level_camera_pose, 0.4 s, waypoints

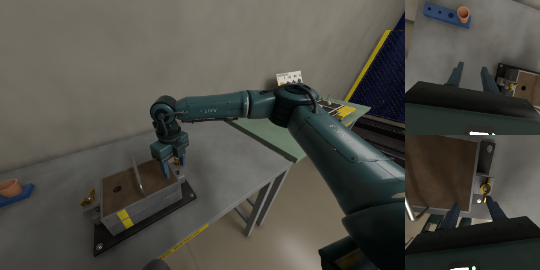R -94 344 322, 0 100 0, 60 0 80, 60. L -512 233 148, -24 90 37, 83 -1 55, 41. Base. Camera 477, 0 55 84, 100 0 0
R476586331500600500560500580060 L372558287476590537583499555041 B500500500

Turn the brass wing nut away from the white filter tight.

R468586329501600499540501592060
